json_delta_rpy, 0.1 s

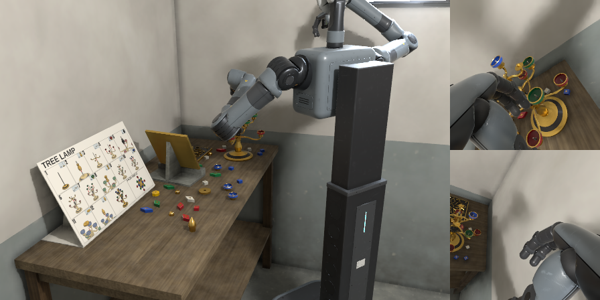R 422 -290 643, 0 1 -100, 99 16 1, 58, tips 17 10 123, 27 84 124, 6 84 124, -13 40 66. L 527 113 290, 4 1 -100, -78 62 -2, 58, tips 16 -9 123, 27 -84 124, 6 -84 125, -13 -41 66. Base. Camera -1132 1182 810, 81 -48 -34, -51 -86 -2

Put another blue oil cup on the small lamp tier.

{"left": {"position": {"x": -17.7, "y": 12.3, "z": -9.8}, "rotation": {"roll": -0.1, "pitch": 0.0, "yaw": -3.3}, "grip": 0.61}}
